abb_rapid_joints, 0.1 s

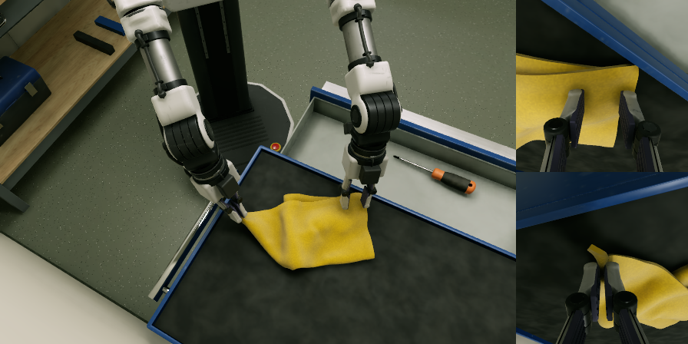R joints 119 -10 63 23 -37 -38, 757 -105 1010, 32 21 -93, -53 85 1, 4. L joints 109 -7 42 10 -49 -9, 798 139 996, 29 -13 -95, 20 98 -7, 32. Torso joints 700. Camera 1087 -117 1766, -47 9 -88, 28 96 -5
T_ROB_R: MoveAbsJ [119.3,-10.4,63.1,22.8,-36.9,-38.0], vmax, fine, tool0;
T_ROB_R: g_MoveTo 3.6;
T_ROB_L: MoveAbsJ [109.0,-7.5,42.5,10.2,-48.6,-9.0], vmax, fine, tool0;
T_ROB_L: g_MoveTo 31.8;
Set_torso [699.7];

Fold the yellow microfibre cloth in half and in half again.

T_ROB_R: g_MoveTo 0.0;
T_ROB_L: MoveAbsJ [108.3,-7.5,42.3,10.3,-48.1,-9.1], vmax, fine, tool0;
